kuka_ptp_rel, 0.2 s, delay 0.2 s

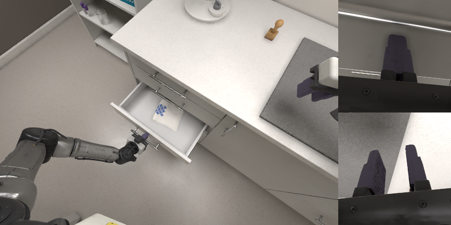R joints 100 54 -94 105 -84 86 -133, 526 -269 1048, 8 9 -99, -6 99 8, 30. L joints 24 42 -97 90 -51 -46 116, 358 204 551, 78 -25 -58, 30 95 0, 0. Torso joints 302. Base. Camera 212 18 1425, 34 12 -93, 32 -95 0

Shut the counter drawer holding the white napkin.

L: PTP_REL {A1 2.79, A2 -2.29, A3 -0.57, A4 -3.12, A5 2.46, A6 1.72, A7 -0.26}
